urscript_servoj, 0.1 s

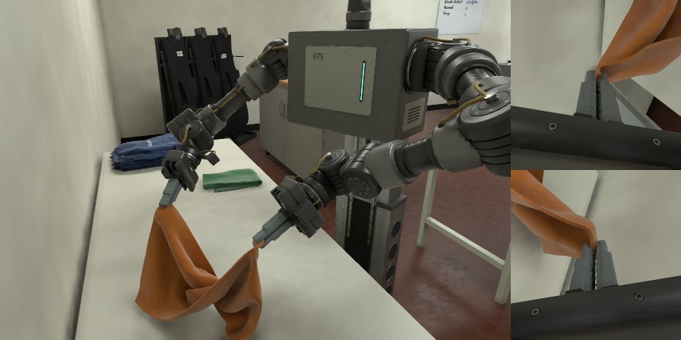R joints 37 36 -42 118 -43 -51 -11, 594 -147 1067, 75 39 -53, 47 24 85, 4. L joints 86 34 -126 128 9 -72 -3, 547 127 1068, 83 -25 -50, -39 38 -84, 3. Torso joints 870. Base. Camera 960 555 1446, -64 -68 -36, -72 69 -2
servoj([0.6381, 0.6368, -0.7313, 2.0557, -0.7464, -0.8900, -0.1908]) # right
rq_move(245) # right
servoj([1.5029, 0.6009, -2.1952, 2.2291, 0.1533, -1.2634, -0.0457]) # left
rq_move(249) # left
set_torso([0.870])
set_base([0.000, 0.000, 0.0000])

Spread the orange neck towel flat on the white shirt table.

servoj([0.6192, 0.6331, -0.7234, 2.0527, -0.7239, -0.8903, -0.2208]) # right
rq_move(246) # right
servoj([1.5035, 0.5917, -2.2308, 2.2255, 0.2421, -1.2641, -0.1029]) # left
rq_move(255) # left
set_torso([0.892])
set_base([0.000, 0.000, 0.0003])
